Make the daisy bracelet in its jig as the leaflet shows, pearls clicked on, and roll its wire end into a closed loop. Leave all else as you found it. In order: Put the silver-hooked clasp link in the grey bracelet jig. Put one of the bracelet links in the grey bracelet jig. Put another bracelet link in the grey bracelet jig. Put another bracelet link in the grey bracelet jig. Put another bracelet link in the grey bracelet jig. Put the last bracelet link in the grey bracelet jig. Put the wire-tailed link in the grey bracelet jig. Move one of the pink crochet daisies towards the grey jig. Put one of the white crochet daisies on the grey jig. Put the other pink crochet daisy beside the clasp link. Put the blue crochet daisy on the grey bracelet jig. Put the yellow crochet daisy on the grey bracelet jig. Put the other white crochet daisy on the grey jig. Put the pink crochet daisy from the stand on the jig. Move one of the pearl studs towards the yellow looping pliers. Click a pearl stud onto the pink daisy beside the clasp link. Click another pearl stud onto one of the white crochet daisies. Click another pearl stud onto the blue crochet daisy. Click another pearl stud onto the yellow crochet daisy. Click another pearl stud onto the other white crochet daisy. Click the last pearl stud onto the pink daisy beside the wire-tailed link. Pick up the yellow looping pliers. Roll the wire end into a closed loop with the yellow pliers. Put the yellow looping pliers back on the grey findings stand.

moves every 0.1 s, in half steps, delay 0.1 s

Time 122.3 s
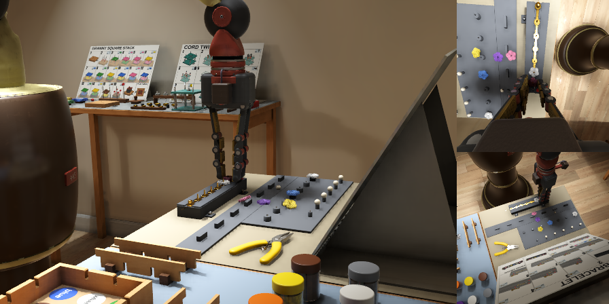C513 R496561497499600499406499533022e439404511

R497500501
hold
R499500497
hold
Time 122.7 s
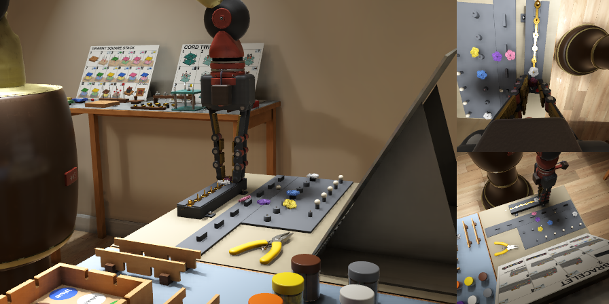C513 R496562498499600499406499533022e440404511

R498500499
hold
hold
R498498499
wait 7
R498496499500500500514
R498496499500500500507
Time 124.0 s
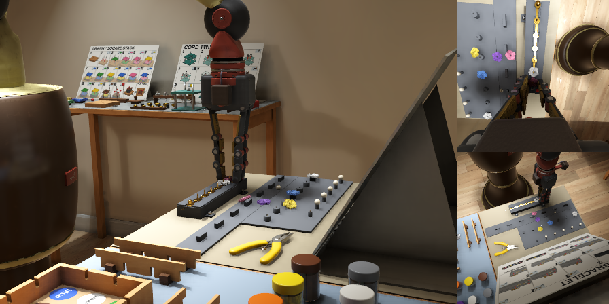C513 R496562498499600499406499533022e440404511

hold
hold
hold
hold
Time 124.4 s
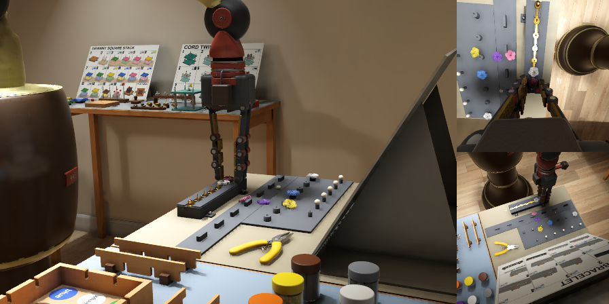C513 R496561498499600499406499533029e440404511

R498496499
R498486499
R498476499501500498504
R509474492501502498500
R523480486502506501500
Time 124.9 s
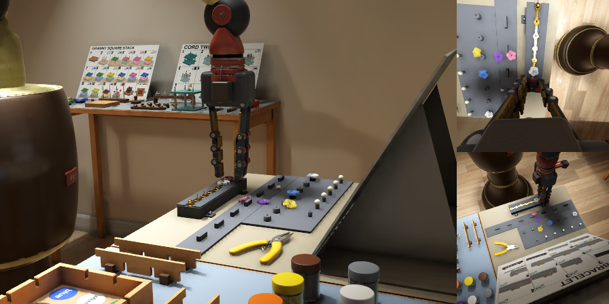C513 R496559498499600499406499533029e438403511

R550484474502510501500
R570486463500514500500
R578488458500516500500
R575494456500516500500
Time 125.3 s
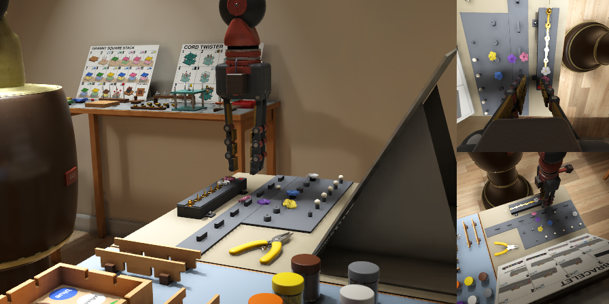C513 R505556493499600500408499539033e441405508

R570502459500516500500
R561508465499514497500
R543508476499510497500
R526504485499506497500
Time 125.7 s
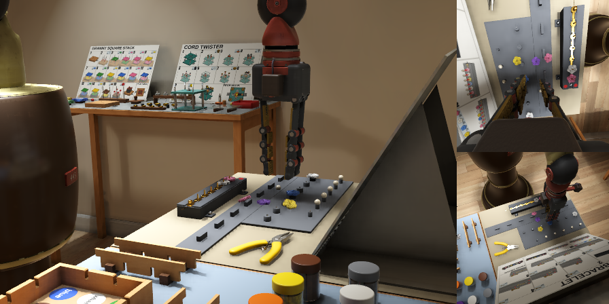C513 R520557484498600500413498549033e449412504

R510504495
R503506499
R497508501
hold
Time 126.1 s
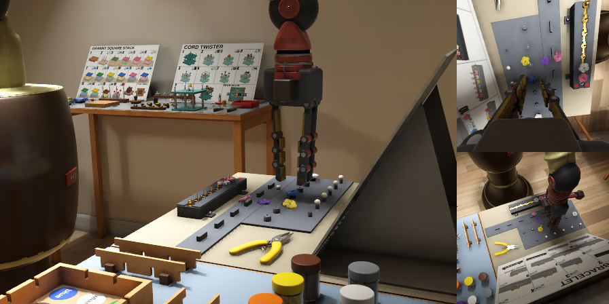C513 R524558482499600500414499551033e451415503

R499500502
hold
hold
hold
